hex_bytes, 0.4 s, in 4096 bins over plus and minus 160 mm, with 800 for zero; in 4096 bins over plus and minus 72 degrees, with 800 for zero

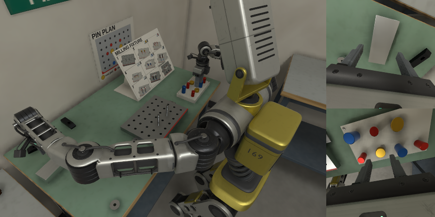R 221 652 939, 0 100 0, 54 0 84, 45. L -419 664 440, 0 100 0, -90 0 44, 83. Base. Camera 740, 2 67 74, 100 -2 0

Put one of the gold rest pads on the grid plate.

8117FE9398008008009848008008008008008003FE800800800
